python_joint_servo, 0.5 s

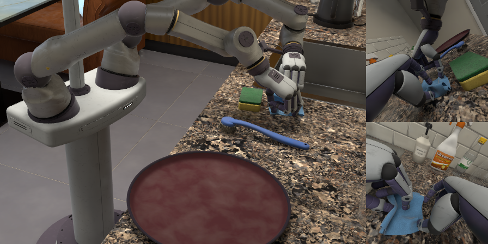R joints -34 63 62 -52 33 70, 693 137 19, 6 23 -97, 100 -1 6, 21, tips 16 21 137, 25 81 138, 6 36 98, -11 31 88. L joints 10 48 54 52 61 -94, 669 204 29, 24 -44 -86, -46 73 -50, 1, tips 17 -34 137, 24 -68 138, 5 -36 98, -11 -30 88. Camera 1149 -1034 694, -49 71 -51, 81 59 4
right.servo_j([-0.591, 1.105, 1.078, -0.904, 0.581, 1.228])
right.gripper.move(0.021)
right.move_thumb(0.016, 0.021, 0.137)
right.move_index(0.025, 0.081, 0.138)
right.move_middle(0.006, 0.036, 0.098)
right.move_ring(-0.011, 0.031, 0.088)
left.servo_j([0.183, 0.845, 0.950, 0.902, 1.070, -1.648])
left.gripper.move(0.001)
left.move_thumb(0.017, -0.034, 0.137)
left.move_index(0.024, -0.068, 0.138)
left.move_middle(0.005, -0.036, 0.098)
left.move_ring(-0.011, -0.030, 0.088)

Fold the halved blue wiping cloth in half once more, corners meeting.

right.servo_j([-0.594, 1.086, 1.069, -0.866, 0.595, 1.180])
right.gripper.move(0.009)
right.move_thumb(0.017, 0.033, 0.135)
right.move_index(0.024, 0.071, 0.136)
right.move_middle(0.005, 0.035, 0.095)
right.move_ring(-0.011, 0.030, 0.084)
left.servo_j([0.170, 0.819, 0.997, 0.885, 1.018, -1.662])
left.move_index(0.024, -0.068, 0.139)
left.move_middle(0.005, -0.037, 0.098)
left.move_ring(-0.011, -0.031, 0.089)
